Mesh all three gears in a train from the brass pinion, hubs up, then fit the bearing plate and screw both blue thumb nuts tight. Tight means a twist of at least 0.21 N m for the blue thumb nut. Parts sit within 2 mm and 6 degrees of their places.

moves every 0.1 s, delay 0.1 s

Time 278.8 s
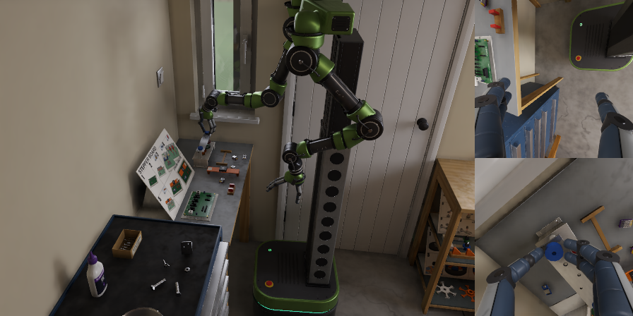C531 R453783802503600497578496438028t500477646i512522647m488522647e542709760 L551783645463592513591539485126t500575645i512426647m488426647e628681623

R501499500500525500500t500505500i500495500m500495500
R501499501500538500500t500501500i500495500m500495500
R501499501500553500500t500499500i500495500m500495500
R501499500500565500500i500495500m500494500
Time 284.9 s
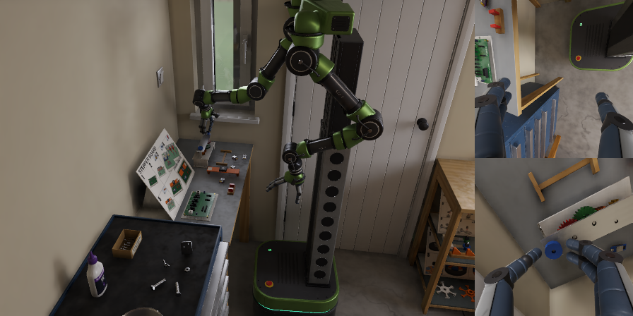C531 R453782802499600494462494408037t500472646i512527646m488527647e524701764 L551783645463592513591539485126t500575645i512426647m488426647e628681623

R500500500502421502500
R499501500502422502500
R499502501502429503500
R498501502502440503500
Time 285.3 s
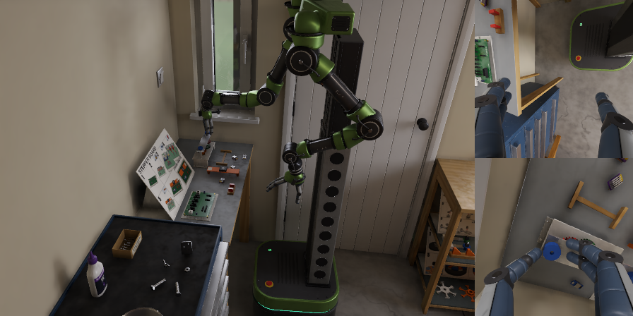C531 R453783802504600495554493416037t500472646i512527646m488527647e539708760 L551783645463592513591539485126t500575645i512426647m488426647e628681623

R498500502502460503500
hold
hold
hold
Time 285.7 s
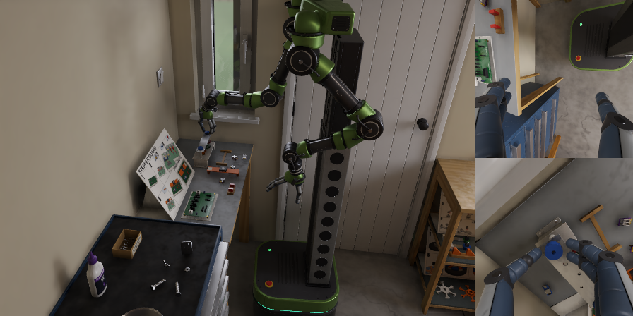C531 R452783802504600498579496438037t500472646i512527646m488527647e542709760 L551783645463592513591539485126t500575645i512426647m488426647e628681623

hold
hold
R501501500t500505500i500496501m500495500
R501501500499502500500m500494500
R500501500499507500500t500505500i500495500m500494500
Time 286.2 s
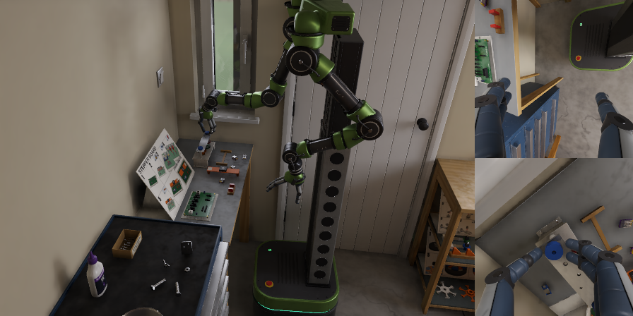C531 R452783802503600498579496439031t500476646i512524647m488523647e542709760 L551783645463592513591539485126t500575645i512426647m488426647e628681623

R500499500500513500500t500505500i500494500m500494500
R500499500500525500500t500505500i500494500m500494500
R501499500500537500500t500501500i500494500m500494500
R502500500500553500500t500500499i500494499m500497499
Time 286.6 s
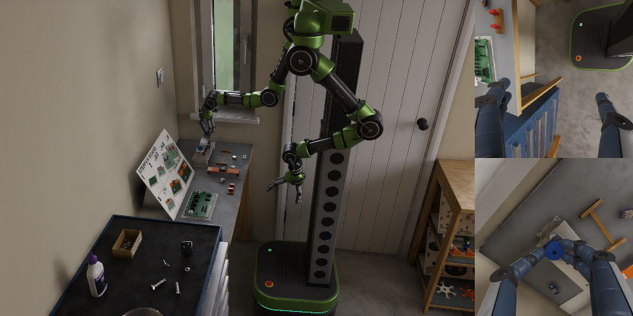C531 R452784802503600496568495426023t500479646i512519647m488518647e541709760 L551783645463592513591539485126t500575645i512426647m488426647e628681623

R502500500500565500500i500494499m500499499
R501499501501573500500i500494500
R501499501501576500500i500501500m500498500
R501499501501577499500t500506498i500498499m500494498
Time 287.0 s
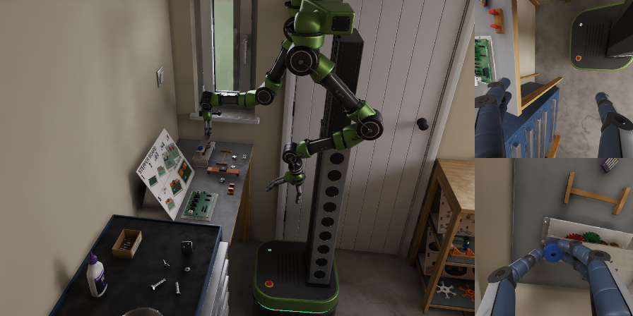C531 R453784802499600494494494400022t500477645i512514647m488518647e532705761 L551783645463592513591539485126t500575645i512426647m488426647e628681623

R501499501501578499500t500510497i500495497m500491497
R501499501500578499500t500511496i500492497m500489496
R501498500500578499500t500510497
R501498500500578499500
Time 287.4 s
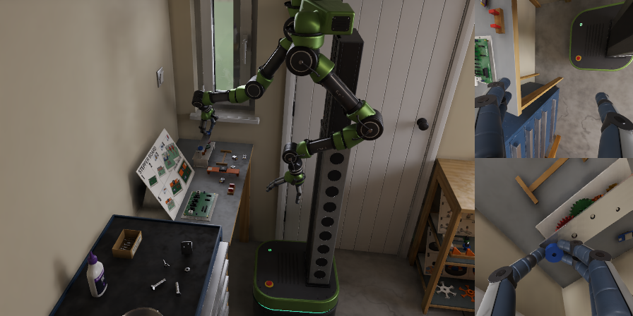C531 R453784802495600496428494431019t500480645i512514646m488517647e521699765 L551783645463592513591539485126t500575645i512426647m488426647e628681623

R501498500499578498500
R501498500499578499500
R502498500498578499500
R502498500498579499500
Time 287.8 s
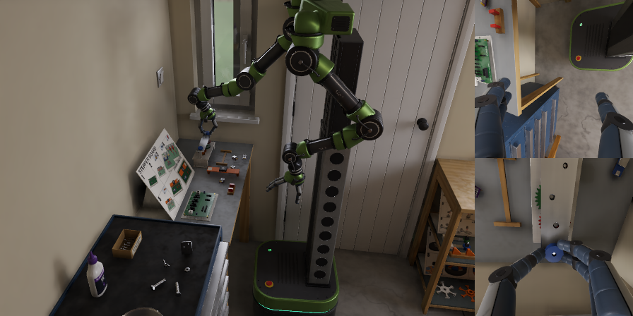C531 R453784801494600502402494520019t500480645i512514646m488517647e510689774 L551783645463592513591539485126t500575645i512426647m488426647e628681623

R502498501498579500500
R502498501498579500500
R502499501498579500500
R502499500498578501500
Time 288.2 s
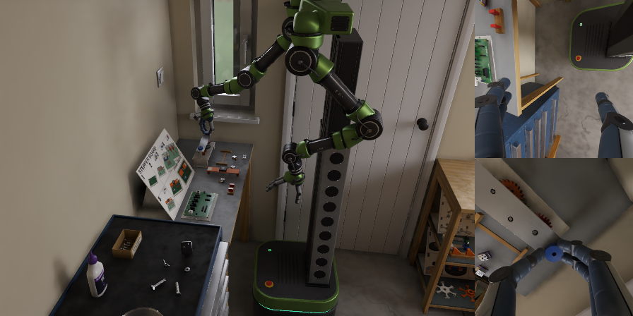C531 R452784801497600505442494581019t500479645i512514646m488517647e512690777 L551783645463592513591539485126t500575645i512426647m488426647e628681623

R502499500498578501500
R502499499499579501500
R502499499499579501500
R502499499499579502500
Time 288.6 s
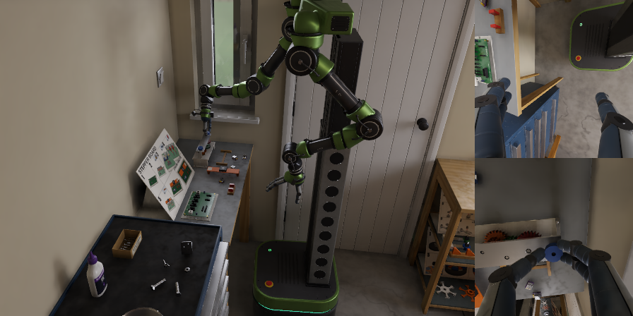C531 R452784802503600506534494594019t500479645i512513646m488516646e527701773 L551783646463592513591539485126t500575645i512426647m488426647e628681623

R502499499499579502500
R502499498499579502500
R502499498500577502500
R501499498500570503500
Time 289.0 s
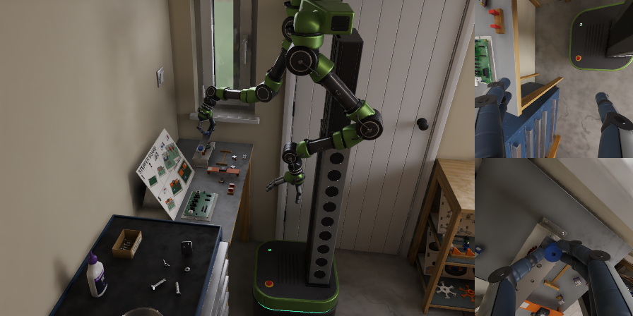C531 R452784802507600502593493535019t500478645i512513646m488515646e538707766 L551783646463592513591539485126t500575645i512426647m488426647e628681623

R500498498501559503500m500493498
R499498498501540503500
hold
hold
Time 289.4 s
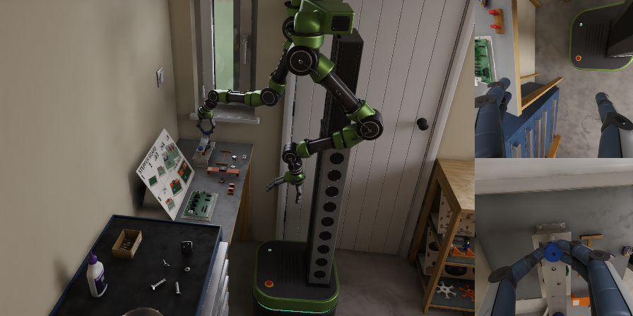C531 R452784802505600499599495486019t500479645i512513646m488516647e542708762 L551783646463592513591539485126t500575645i512426647m488426647e627681623

hold
hold
hold
Rt500508498i500495498m500494498
R499498498500497501500t500502499i500498499m500498499
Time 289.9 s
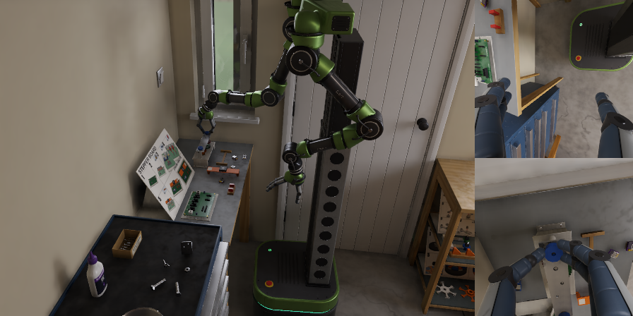C531 R452784802505600499598495481019t500479645i512513646m488516647e543709762 L551783646463592513591539485126t500575645i512426647m488426647e628681623

R500497498500492501500t500499500i500501500m500501500
R500495498500480501500t500498500i500502500m500502500
R500494498500466501500t500497500i500503500m500503500
R500494499500449500500t500496500i500504500m500504500
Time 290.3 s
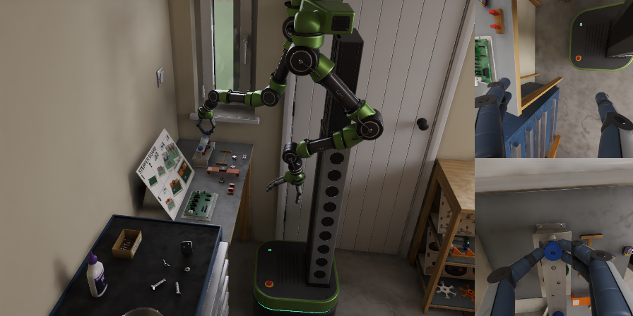C531 R452784802505600500600495494023t500477645i512516647m488518647e543709762 L551783646463592513591539485126t500575645i512426647m488426647e628681623

R500496499500436500500t500493500i500511500m500509500
R500497500500427501500t500496500i500510500m500507500
R500499500499423501500t500499500i500507500
R499499500498421501500i500502500
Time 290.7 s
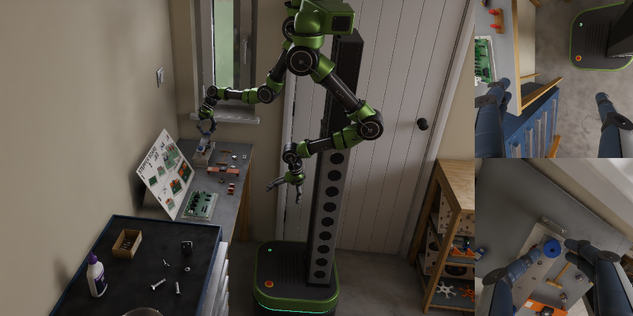C531 R453783802504600505574494567038t500471645i512526647m488526647e536705768 L551783645463592513591539485126t500575645i512426647m488426647e628681623

R499499499498421501500
R500498499498421500500
R501498498499422500500
R502498498499422499500
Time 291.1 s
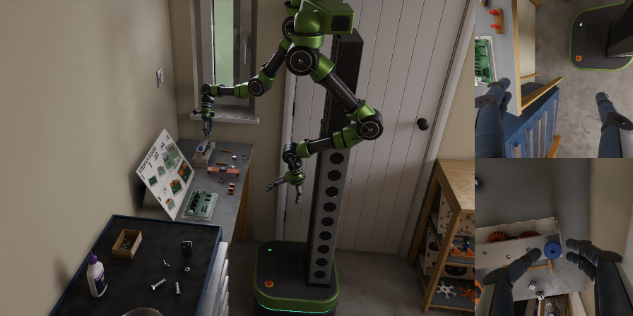C531 R452783802499600506496494600037t500472645i512526647m488526647e523698775 L551783646463592513591539485126t500575645i512426647m488426647e628681623

R502498498500422499500
R502498499500421498500
R503497500500421498500
R502497500500421498500
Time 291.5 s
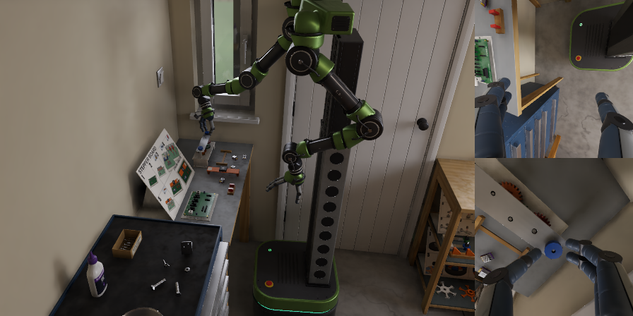C531 R453783802495600503429494570037t500472645i512526647m488526647e514692777 L551783646463592513591539485126t500575645i512426647m488426647e628681623

R502498500501421499500
R502498500501421499500
R502499500502421499500
R502499501502421499500
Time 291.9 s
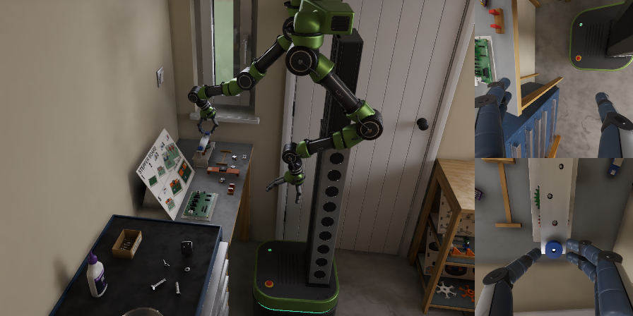C531 R453783802494600498401494491037t500472645i512526647m488526647e511691773 L551783645463592513591539485126t500575645i512426647m488426647e628681623

R502500501502421500500
R501500501502421500500
R501500501502421500500
R500499501502421501500
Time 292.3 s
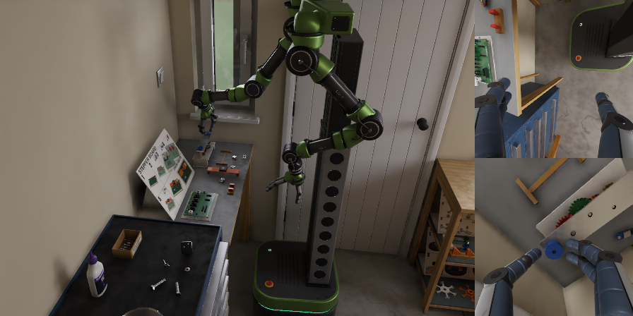C531 R453783802498600494452494413037t500472645i512526647m488526647e524701764 L551783645463592513591539485126t500575645i512426647m488426647e628681623

R500499501502421501500
R500500501502421502500
R500501500502422502500
R499502501502429503500
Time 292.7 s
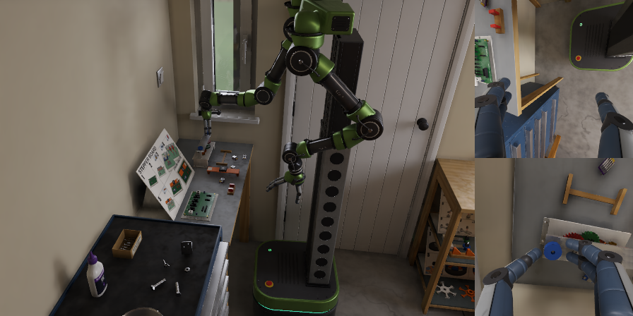C531 R453783802503600493525493404037t500472645i512526647m488526647e533706761 L551783645463592513591539485126t500575645i512426647m488426647e628681623

R498502501502440503500
R498502502502460503500
hold
hold
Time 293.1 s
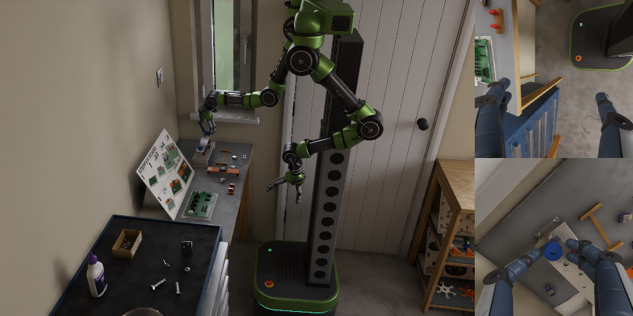C531 R452784802504600497578495438037t500472645i512526647m488526647e542709760 L551783645463592513591539485126t500575645i512426647m488426647e628681623

R500499500
hold
hold
R501498500t500503500i500496500m500495500
R501498500500502500500t500504500i500495500m500494500
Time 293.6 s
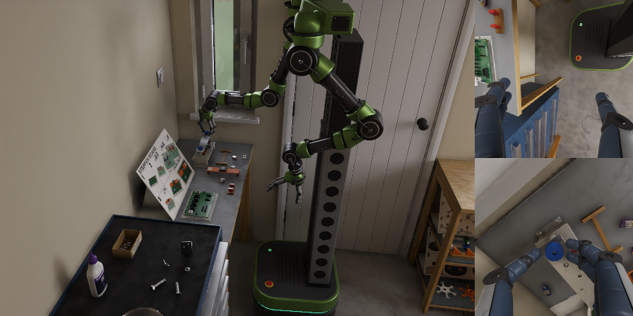C531 R452784802503600498579496439037t500472645i512526647m488526647e542709760 L551783645463592513591539485126t500575645i512426647m488426647e627681623

R501498500500506500500t500504500i500495500m500494500
R501498500500513500500t500504501i500495500m500494500
R501498500500525500500t500504501i500495500m500494500
R501498500499537500500t500505500i500495500m500494500
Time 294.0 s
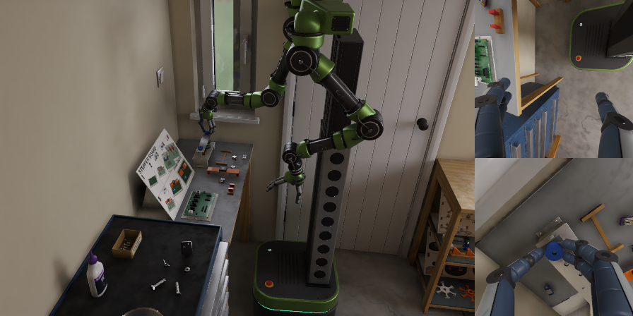C531 R452784802503600497576496435027t500476645i512521647m488520647e542709760 L551783645463592513591539485126t500575645i512426647m488426647e628681623

R501499500500551500500t500506500i500495500m500499500
R501499500500560500500t500501499i500495500m500501499
R501500500501567500500t500503499i500499500m500496499
R501499500501570500500t500508497i500496498m500493498
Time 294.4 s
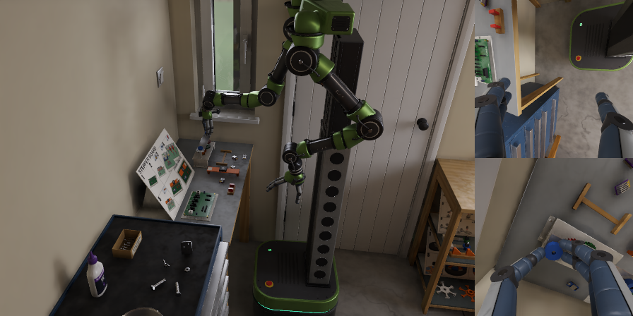C531 R453783802502600495537495407022t500479646i512516647m488518647e537707760 L551783645463592513591539485126t500575645i512426647m488426647e628681623

R501499500501571500500t500512496i500494497m500490497
R501498500501571499500t500513496i500492497m500490497
R502498500500570499500t500512496
R502498500500570499500
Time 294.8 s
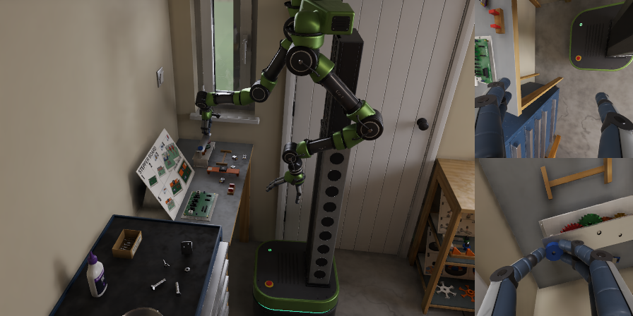C531 R453784802497600495461494408019t500480645i512515646m488516647e526702763 L551783645463592513591539485126t500575645i512426647m488426647e627681623

R502498500500570499500
R502498500500571499500
R502498500499571499500
R502498500499571499500
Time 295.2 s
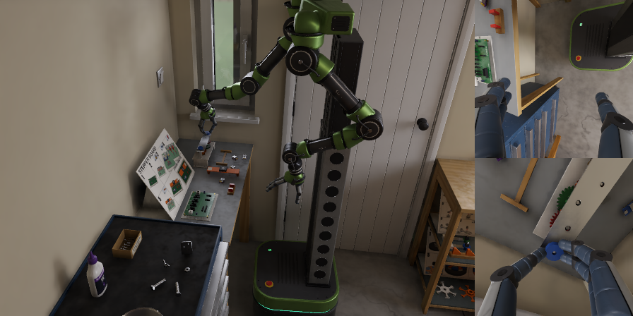C531 R453784802495600498408494462019t500480645i512516646m488517647e515694769 L551783645463592513591539485126t500575645i512426647m488426647e628681623

R502498500499570499500
R502499500499569499500
R502499500499563500500
R502499500499554500500
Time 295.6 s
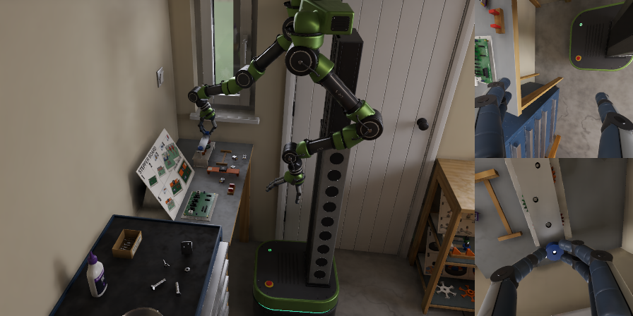C531 R453784801496600503411495545019t500481645i512516647m488517647e510689776 L551783645463592513591539485126t500575645i512426647m488426647e628681623

R502499500499537500500m500489496
hold
hold
hold
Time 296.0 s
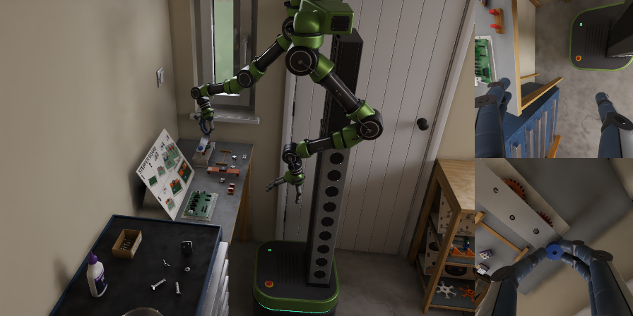C531 R452784801497600504434496575019t500481645i512516647m488517647e512690778 L551783645463592513591539485126t500575645i512426647m488426647e628681623

hold
hold
R503498500500504501500t500512495i500489496m500487495
R503498500500509501500t500520491i500484493m500481492
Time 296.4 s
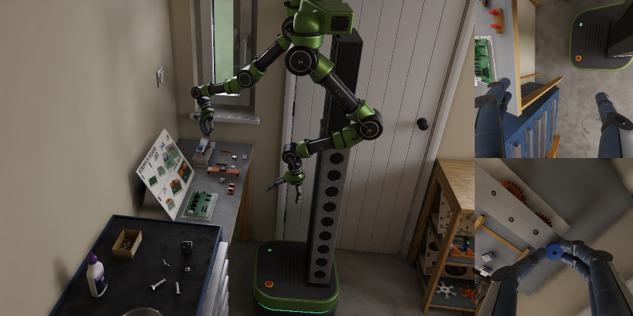C531 R452784801497600503436496577018t500481645i512516647m488517647e512690778 L551783645463592513591539485126t500575645i512426647m488426647e628681623

R502498500500516501500t500523490i500481492m500479491
R502498500500521500500m500478491
R502498500500524500500
R502498500500525501500
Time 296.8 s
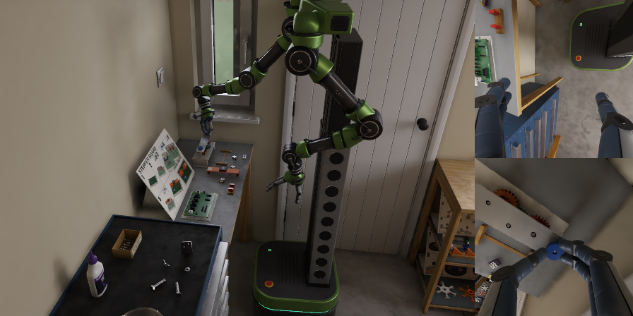C531 R452784801498600504453496588017t500482645i512516646m488516647e515692778 L551783646463592513591539485126t500575645i512426647m488426647e628681623

R502498500500525501500
R502498500500525501500
R502498500500525501500
R502498500500526501500
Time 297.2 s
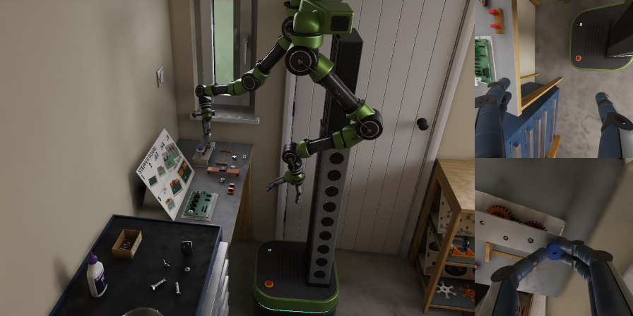C531 R452784801499600504479496598017t500482645i512516646m488516647e519695777 L551783646463592513591539485126t500575645i512426647m488426647e628681623

R502498500500526501500
R502498500500526501500
R502498500500525501500
R502498500500525500500
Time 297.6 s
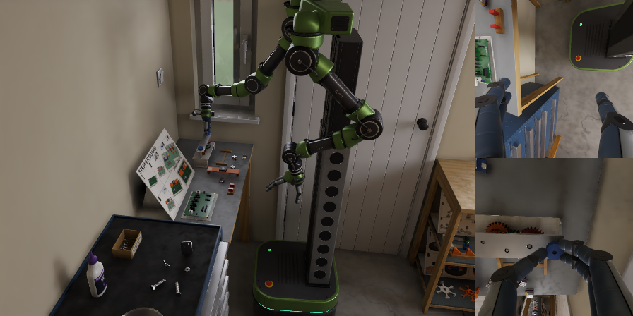C531 R452784801500600504507496600017t500482645i512516646m488516647e524698775 L551783646463592513591539485126t500575645i512426647m488426647e628681623

R502498500500526500500
R502498500500526501500
R502498500501526501500
R502498500501526501500
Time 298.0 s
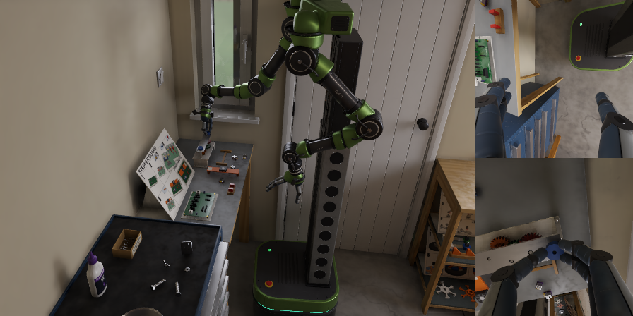C531 R452784802502600504534496594017t500482645i512515646m488516647e528701773 L551783646463592513591539485126t500575645i512426647m488426647e628681623

R502498500501526501500
R502498500500526501500
R502498500500525501500
R502498499500525501500
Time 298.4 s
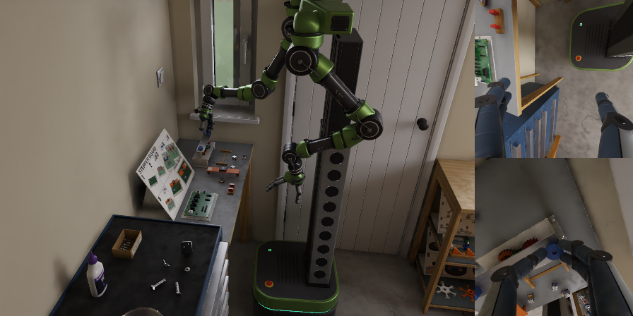C531 R452784802503600503556496583017t500481645i512515646m488515647e531703772 L551783646463592513591539485126t500575645i512426647m488426647e628681623

R502498499501526501500
R502498499501526501500
R502498499501526501500
R502498500501526501500
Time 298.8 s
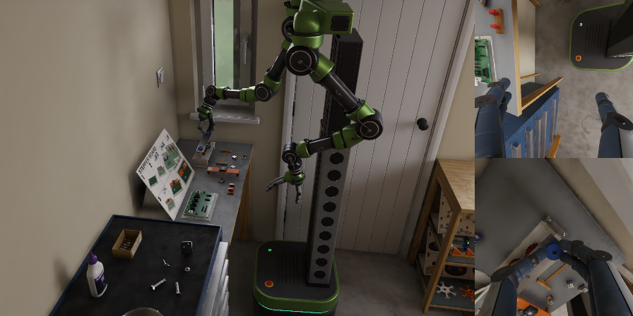C531 R452784802504600502576496564017t500481645i512515646m488515647e535705769 L551783646463592513591539485126t500575645i512426647m488426647e628681623

R502498500501526500500
R502498500500526500500
R502498499500526501500
R501498499501525501500
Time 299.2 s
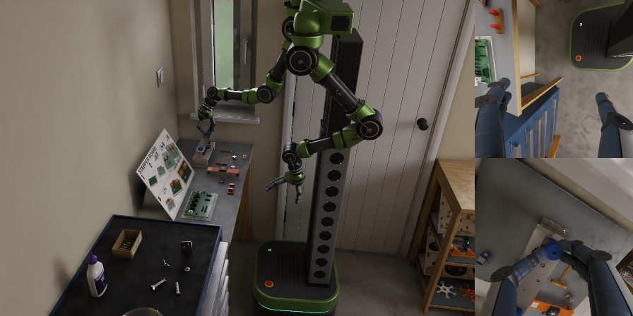C531 R452784802505600501593495538017t500481645i512515646m488515647e539707766 L551783646463592513591539485126t500575645i512426647m488426647e628681623

R501498499501521501500
R501498499501516501500
R502498499501512501500
R502498499501510501500
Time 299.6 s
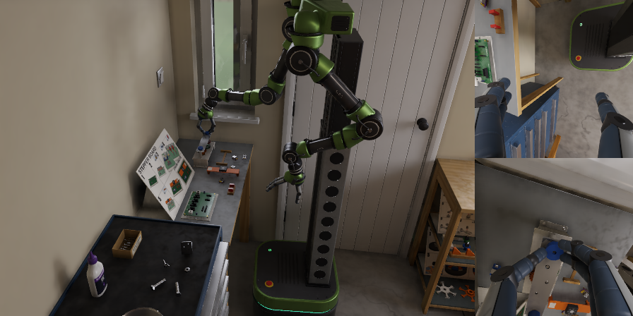C531 R452784802504600500598496519017t500481645i512515646m488516647e541708764 L551783646463592513591539485126t500575645i512426647m488426647e628681623

R502498499501510501500
R501499499500499500500
hold
hold
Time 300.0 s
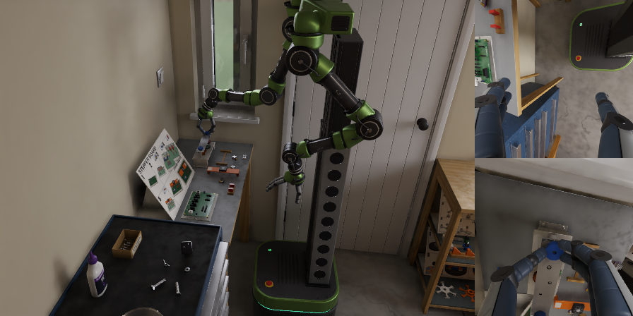C531 R452784802505600500599496516017t500481645i512515646m488516647e541708764 L551783646463592513591539485126t500575645i512426647m488426647e627681623

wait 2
R501498499t500518493i500486494m500483493
R501496499t500507498i500494498m500493498
R501489499t500499500i500501500m500501500
R503479498t500498500i500502500m500502500
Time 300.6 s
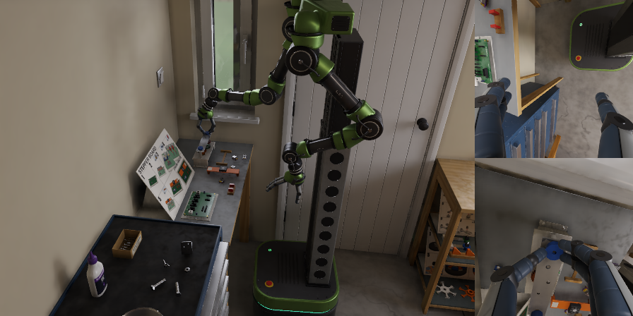C531 R452784802505600500598495518019t500480646i512515647m488516647e541708764 L551783646463592513591539485126t500575645i512426647m488426647e627681623

R509468494501500501500t500498500i500503500m500503500
R518462488501499502500t500495500i500507500m500508500
R528463480t500489500i500513500m500514500
R537468474500498502500t500491500
